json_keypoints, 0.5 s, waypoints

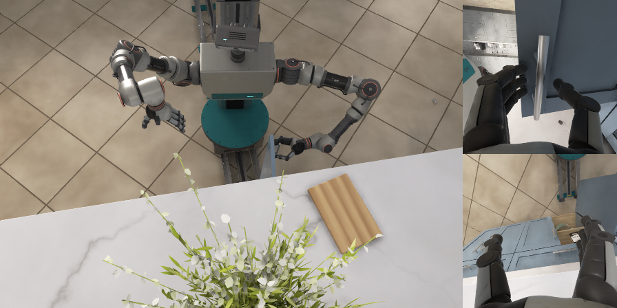R 470 -302 598, 0 0 -100, 0 100 0, 126, tips 0 -75 145, 23 74 147, 0 74 147, -23 74 147. L 396 187 177, 21 -98 0, 98 21 0, 44, tips 0 32 145, 23 -28 146, 0 -30 147, -23 -29 147. Base. Camera 1136 -69 1790, -41 2 -91, 3 100 1
{"right": {"points": [469.4, -302.6, 717.9, 469.5, -375.4, 597.8, 469.7, -229.3, 598.0], "thumb": [0.0, -75.3, 145.1], "index": [23.0, 73.6, 146.7], "middle": [0.0, 73.6, 146.7], "ring": [-23.0, 73.6, 146.7]}, "left": {"points": [370.7, 304.7, 177.2, 427.3, 194.1, 177.4, 364.6, 180.6, 177.4], "thumb": [0.0, 31.8, 144.7], "index": [23.0, -28.5, 146.5], "middle": [0.0, -30.1, 147.0], "ring": [-23.0, -28.5, 146.6]}, "base": [0.0, 0.0, 0.000]}

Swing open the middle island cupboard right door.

{"left": {"points": [369.5, 307.2, 178.1, 427.3, 196.9, 178.3, 362.1, 182.9, 178.3], "thumb": [0.0, 33.3, 144.4], "index": [23.0, -30.5, 146.6], "middle": [0.0, -30.5, 146.8], "ring": [-23.0, -30.5, 146.7]}}
